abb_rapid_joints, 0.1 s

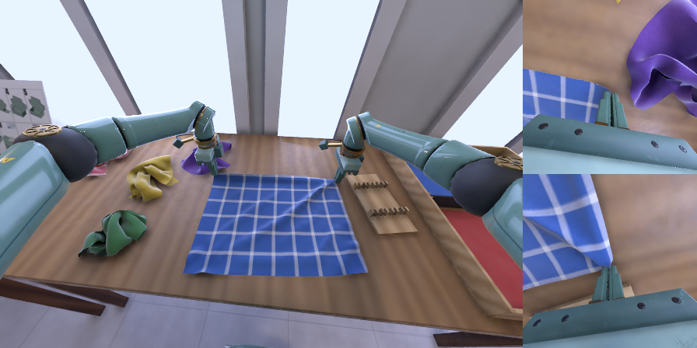R joints 94 22 -96 47 -117 93 -93, 662 -237 21, 0 0 -100, 100 0 0, 2. L joints 98 27 -99 62 -116 94 -83, 635 217 47, 0 0 -100, 100 1 0, 2. Torso joints 238. Base. Head 5 45. Camera 191 7 494, 70 6 -71, 9 -100 0
T_ROB_R: MoveAbsJ [94.1,21.9,-96.2,46.8,-116.9,93.0,-92.9], vmax, fine, tool0;
T_ROB_R: g_MoveTo 1.8;
T_ROB_L: MoveAbsJ [98.5,26.8,-99.2,62.0,-116.1,94.2,-82.7], vmax, fine, tool0;
T_ROB_L: g_MoveTo 1.8;
Set_torso [237.8];
Set_base [0.0,0.0,0.0];
Set_head [4.9,45.1];

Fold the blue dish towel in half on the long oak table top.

T_ROB_R: MoveAbsJ [93.7,21.6,-96.2,46.0,-117.0,92.6,-93.0], vmax, fine, tool0;
T_ROB_R: g_MoveTo 0.0;
T_ROB_L: MoveAbsJ [98.4,26.7,-99.2,61.7,-116.1,94.1,-82.9], vmax, fine, tool0;
T_ROB_L: g_MoveTo 0.0;
Set_base [0.2,0.0,0.0];
Set_head [5.0,45.2];
